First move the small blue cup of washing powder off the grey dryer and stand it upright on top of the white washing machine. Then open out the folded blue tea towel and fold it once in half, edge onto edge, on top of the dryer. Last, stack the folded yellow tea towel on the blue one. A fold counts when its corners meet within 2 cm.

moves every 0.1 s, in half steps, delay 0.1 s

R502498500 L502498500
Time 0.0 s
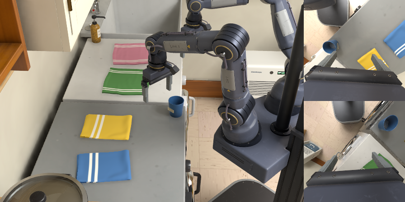C537 R541730646500600500424500435110e619662647 L501738575500600500424500435110e557653526

L521510520
L546528549
L566542571
L572546580500500500490
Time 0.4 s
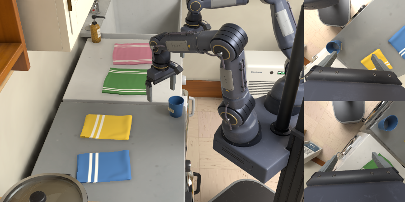C537 R541730645500600500424500435110e619662647 L507741581500600500424500435110e556653527

L574548577
L571548574
L555538557
L527518529
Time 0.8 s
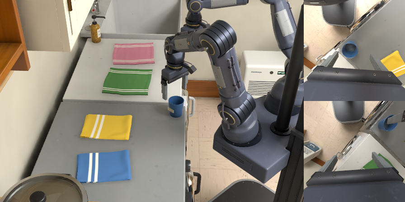C537 R541730646500600500424500435110e619662647 L522752598500600499424500435100e547654536

hold
hold
hold
hold
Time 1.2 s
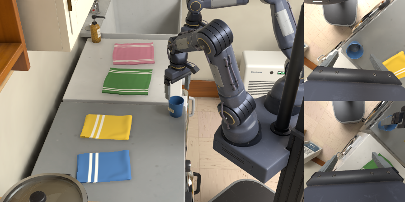C537 R541730646500600500424500435110e619662647 L523753599500600500424500435100e546654536

L502498500500500502500
L502496500
L504496499
hold
hold
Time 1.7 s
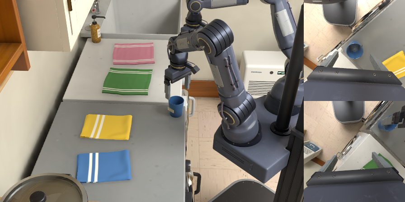C537 R541730646500600500424500435110e619662647 L523753599500600500424500435100e547654536

L502502500
L502524500
L503550497
L503558497
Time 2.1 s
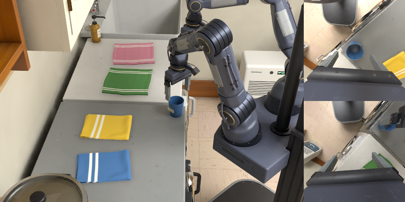C537 R541730646500600500424500435110e619662647 L523758599500600500424500435100e545654538

L504554499
L502550500
L502546500
L502528500
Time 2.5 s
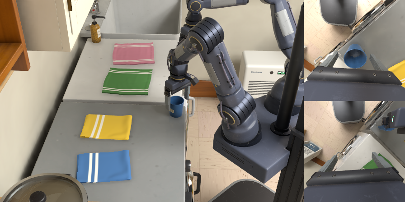C537 R541730646500600500424500435110e619662647 L523769598500600500424500435100e539656544

hold
L502498500
L501498498500500500497
L502498500
L502498500
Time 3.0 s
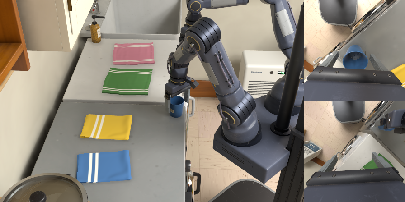C537 R541730646500600500424500435110e619662647 L523770598500600500424500435100e538656545

hold
L502498500500500500497
hold
L502498500500500500497
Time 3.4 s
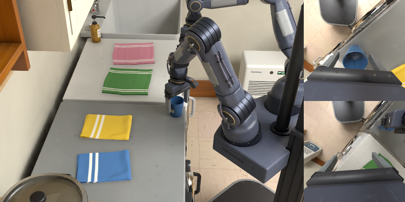C537 R541730646500600500424500435110e619662647 L523770598500600500424500435094e538656545

hold
L502498500500500500497
hold
L502500500500500500497
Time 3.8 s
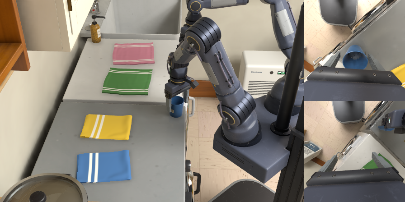C537 R541730646500600500424500435110e619662647 L523770598500600500424500435088e538656545

hold
L502498500500500502497
hold
L504498499500500500497
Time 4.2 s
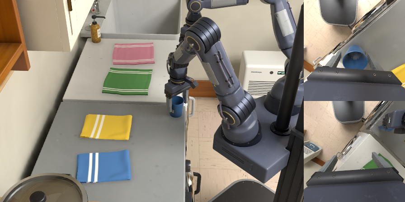C537 R541730646500600500424500435110e619662647 L523770599500600500424500435082e539656545

hold
L502500500500500500497
hold
L502498500500500500497
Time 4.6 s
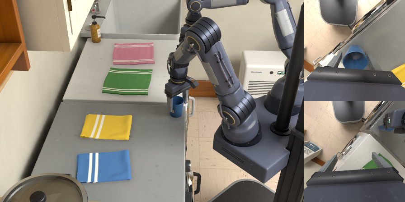C537 R541730646500600500424500435110e619662647 L523770598500600500424500435076e538656545

hold
L502498500500500500497
hold
L502498500500500500497
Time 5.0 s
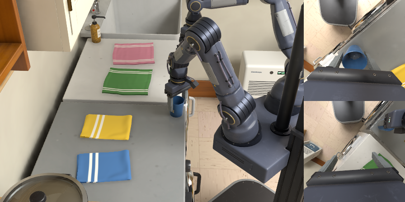C537 R541730646500600500424500435110e619662647 L523770598500600500424500435070e538656545

hold
L502498500500500500497
hold
L502496500
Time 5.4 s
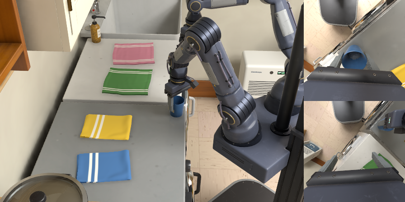C537 R541730646500600500424500435110e619662647 L523770598500600500424500435066e538656545

L502476500
L502452500500500502497
L502438500
L502440500
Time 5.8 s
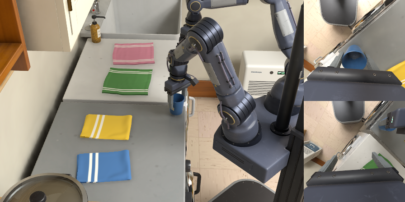C537 R541730646500600500424500435110e619662647 L523765599500600500424500435066e541655542

L502462500
L504486499
hold
hold
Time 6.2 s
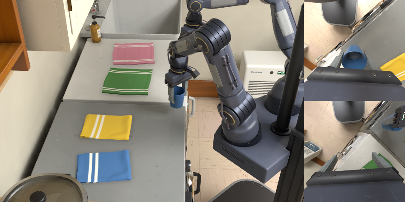C537 R541730646500600500424500435110e619662647 L523758598500600500424500435066e545654538

R545506516 L497498531500494500500
R588514535 L492496563500488500500
R609516546 L492496580500486500500
R609516544 L492496580500486500500
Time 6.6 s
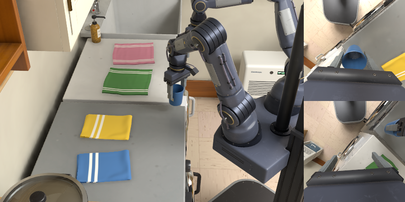C537 R549732649500600500424500435110e626659648 L522757605500600500427500432066e541655543

R606516541 L489496576500488500500
R606516541 L490494578502488500500
R591514536 L489494585502486501500
R566510528 L489494593500484502500
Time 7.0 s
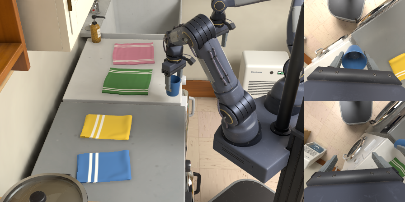C537 R571735658500600500424500435110e645655647 L519757621500600500433500425066e535658556

R534504513 L485496602500482500500
R513500503 L484498607502480500500
L484506607502480500500
L488518597500482502500
